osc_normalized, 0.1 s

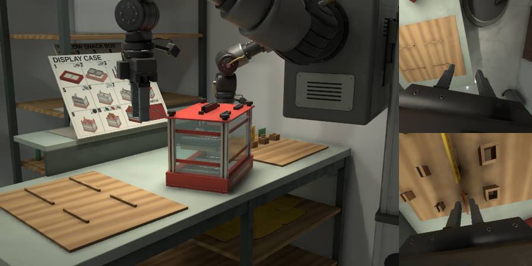R 579 -416 51, 0 0 -100, -98 18 1, 20. L 401 319 275, 0 0 -100, -80 59 0, 49. Base. Camera -217 1101 454, 50 -84 -22, -86 -51 0

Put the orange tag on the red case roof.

[0.000, 0.000, -0.010, 0.000, 0.000, 0.000, 0.63, 0.000, 0.000, 0.000, 0.000, 0.000, 0.000, 0.10, 0.000, 0.000, 0.000]
